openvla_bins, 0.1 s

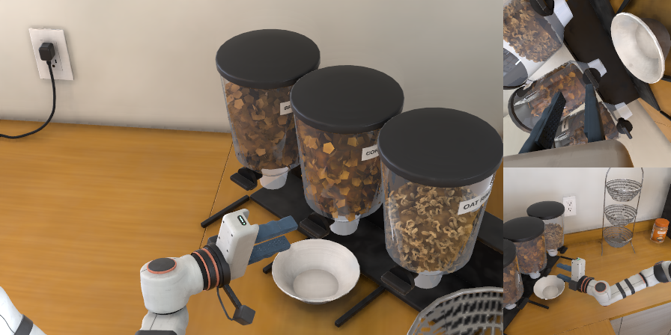R 48 119 1340, 85 -26 45, -19 65 73, 41. Camera 1076, -5 -79 -62

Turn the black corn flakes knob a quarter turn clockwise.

130 129 131 123 129 118 94
